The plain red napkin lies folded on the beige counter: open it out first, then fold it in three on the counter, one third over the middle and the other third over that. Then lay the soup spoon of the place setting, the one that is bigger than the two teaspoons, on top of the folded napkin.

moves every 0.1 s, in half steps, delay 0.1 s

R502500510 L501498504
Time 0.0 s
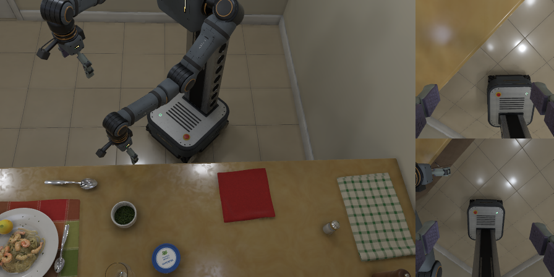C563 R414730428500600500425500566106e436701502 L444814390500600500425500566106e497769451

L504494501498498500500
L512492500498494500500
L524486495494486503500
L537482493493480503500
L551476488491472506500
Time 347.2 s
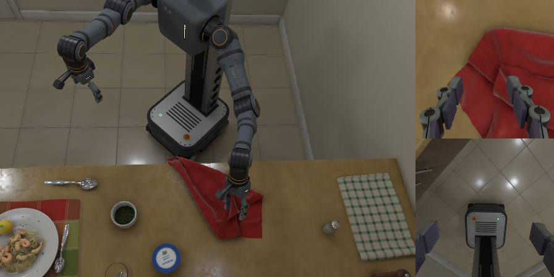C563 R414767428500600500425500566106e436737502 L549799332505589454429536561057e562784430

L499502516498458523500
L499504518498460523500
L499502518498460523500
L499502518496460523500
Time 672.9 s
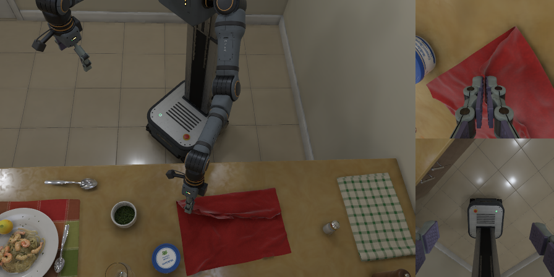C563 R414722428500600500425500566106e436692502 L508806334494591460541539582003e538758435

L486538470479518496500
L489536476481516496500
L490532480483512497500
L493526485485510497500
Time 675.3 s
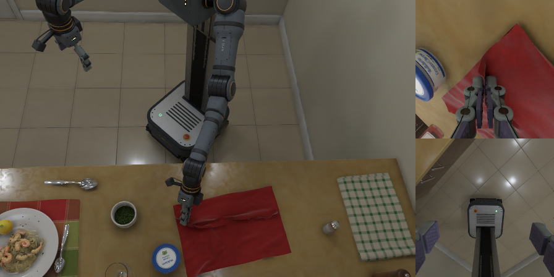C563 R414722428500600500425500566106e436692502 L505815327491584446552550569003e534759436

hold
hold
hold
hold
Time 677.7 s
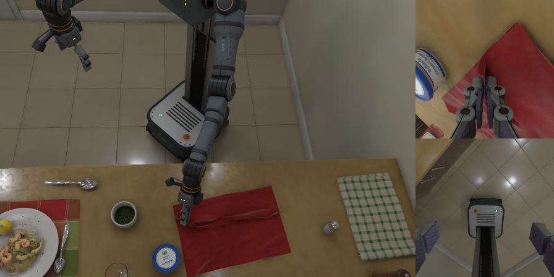C563 R414722428500600500425500566106e436692502 L505815327491584446552550569002e534759436

hold
hold
hold
hold
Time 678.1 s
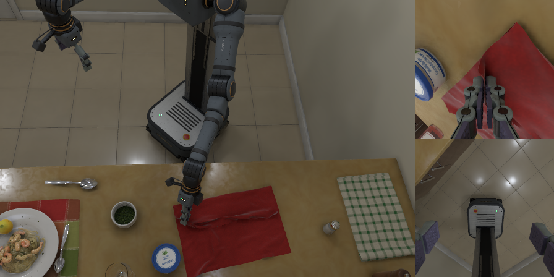C563 R414722428500600500425500566106e436692502 L505815327491584446552550569003e534759436

hold
hold
hold
hold
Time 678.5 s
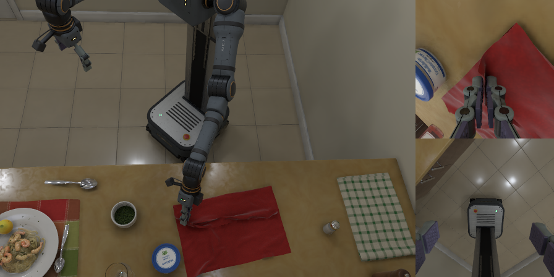C563 R414722428500600500425500566106e436692502 L505815327491584446552550569003e534759436

hold
hold
hold
hold
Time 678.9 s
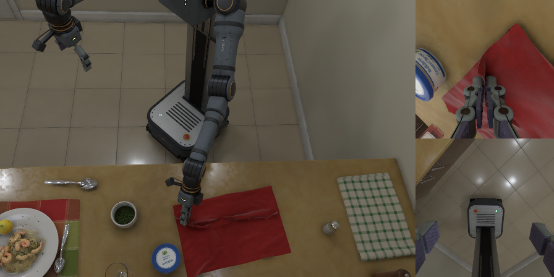C563 R414722428500600500425500566106e436692502 L505815327491584446552550569003e534759436

hold
hold
hold
hold
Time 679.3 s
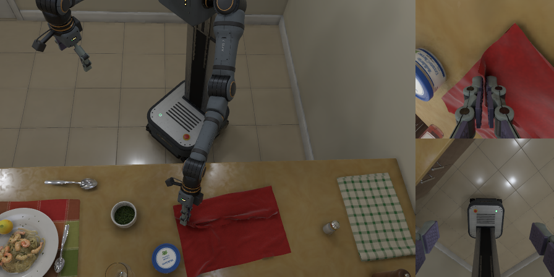C563 R414722428500600500425500566106e436692502 L505815327491584446552550569003e534759436

hold
hold
hold
hold
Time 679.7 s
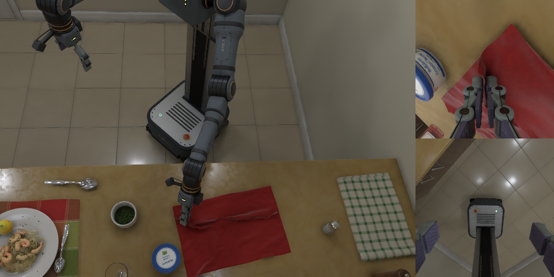C563 R414722428500600500425500566106e436692502 L505815327491584446552550569003e534759436

hold
L501496504500500500527
L500494502
L498494498
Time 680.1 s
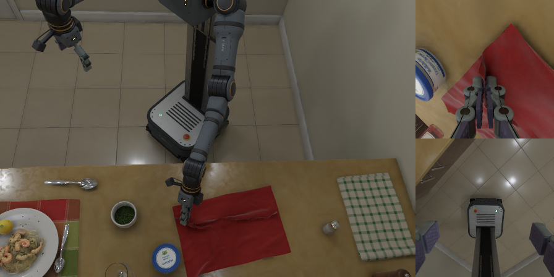C563 R414722428500600500425500566106e436692502 L505815327491584446552550569006e534759436

L492494491494500501500
L485496485488500502500
L479496478480500502500
L479496476478500502500
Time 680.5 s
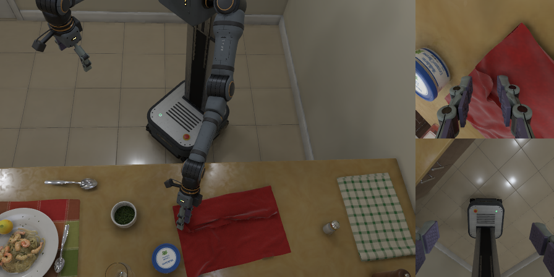C563 R414722428500600500425500566106e436692502 L504815324490582444552552568032e533758435

L481486477480500502500
L487472484486500503500
L495454497494498503500
L504442509503494504500
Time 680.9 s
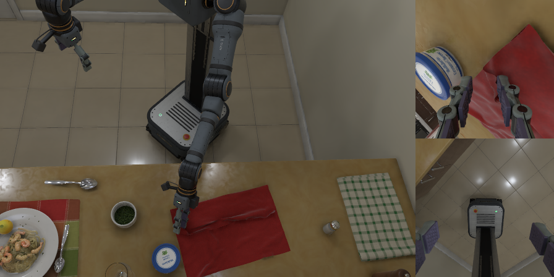C563 R414722428500600500425500566106e436692502 L501814320489577437551559563032e530757435

L509450513
L506466511505496503500
hold
L501492506
